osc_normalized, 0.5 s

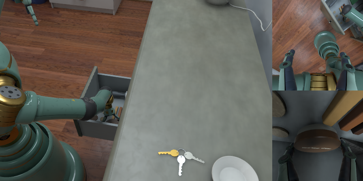R 417 -131 18, -16 -55 -82, 96 -29 1, 83, tips 0 -48 96, 0 47 97. L 277 174 510, 0 0 -100, 0 -100 0, 83, tips 0 50 96, 0 -49 97. Camera 153 -690 978, 39 54 -75, 82 -57 2

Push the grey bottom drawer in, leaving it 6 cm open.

[0.010, 0.048, 0.113, 0.000, 0.000, 0.000, -1.00, 0.000, 0.016, 0.000, 0.000, -0.007, -0.004, 0.000, 0.000, 0.000, 0.000, 0.000, 0.000, -1.00, 0.000, 0.000, 0.000, 0.000, 0.000, 0.000]
